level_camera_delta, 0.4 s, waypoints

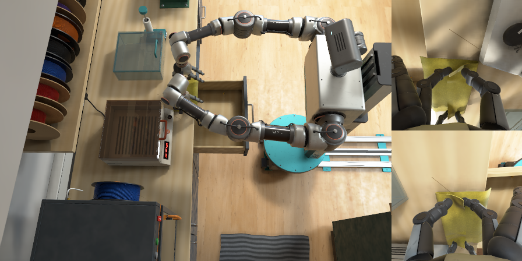R -160 1408 823, -5 100 0, 100 5 -3, 16, tips 0 -18 145, 23 102 130, 0 16 147, -23 103 129. L -166 1407 658, -5 100 0, -100 -5 3, 16, tips 0 18 145, 23 -100 132, 0 -16 147, -23 -102 129. Base. Camera 2313, -6 94 35, 100 7 0

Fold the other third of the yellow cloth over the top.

R523501499500500500512t500495500i500499501m500505500r500500500 L524501501500500499511t500505500i500499498m500496500r500500500 B500500500
